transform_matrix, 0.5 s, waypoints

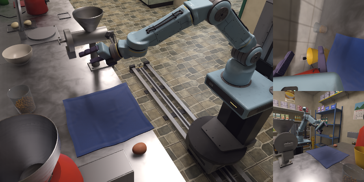R 836 -93 228, 85 -37 -37, -51 -42 -75, 72. Base. Camera 972 630 711, -31 -67 -67, -91 41 0
matrix: -0.122 -0.510 0.851 0.836 -0.831 -0.416 -0.368 -0.093 0.542 -0.752 -0.374 0.228; gripper: 0.072
base: 0.000 0.000 0.000

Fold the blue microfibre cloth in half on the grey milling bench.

matrix: 0.217 -0.296 0.930 0.914 -0.511 -0.846 -0.150 -0.022 0.832 -0.443 -0.336 0.177
